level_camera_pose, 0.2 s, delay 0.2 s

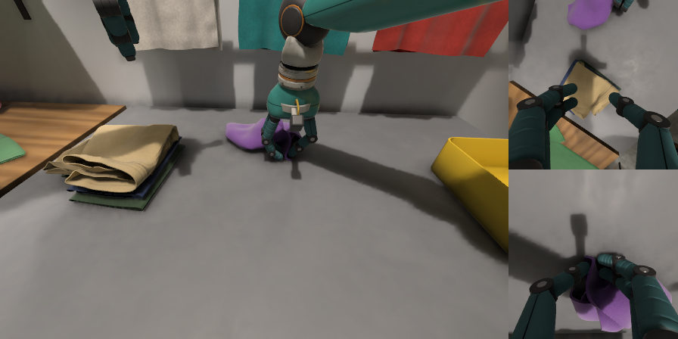R 67 246 379, 0 99 14, -100 -1 2, 11, tips 0 -13 143, 12 14 145, -12 16 145. L -169 36 322, 1 98 17, 44 15 -89, 45, tips 0 31 145, 12 -31 146, -12 -30 147. Base. Head 5 38. Camera 1046, 0 62 79, 100 0 0
R517562345500599514400499502011t500500500i500500500m500500500 L458509331501598517544515411045t500500500i500500500m500500500 B500500500 E500500

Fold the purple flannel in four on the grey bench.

R517562345500599514400499502000t500510498i500491498m500489498
